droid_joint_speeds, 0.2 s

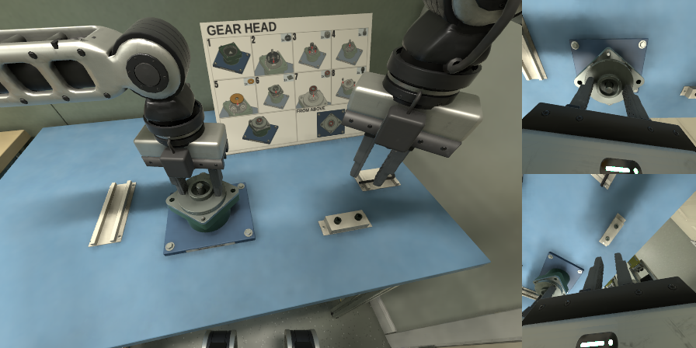R joints 110 49 -89 128 -70 95 -70, 318 -156 169, 0 0 -100, -52 -86 0, 22. L joints 96 38 -90 122 97 -91 81, 345 104 101, 0 0 -100, -6 -100 0, 52. Torso joints 382. Base. Camera 118 -1 392, 66 0 -75, -1 -100 0

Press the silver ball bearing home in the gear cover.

[0.00, 0.00, 0.00, 0.00, 0.00, 0.00, 0.00, 0.80, 0.09, 0.00, 0.10, -0.05, 0.14, -0.10, -0.04, 0.53, 0.000, 0.000, 0.000, 0.00]
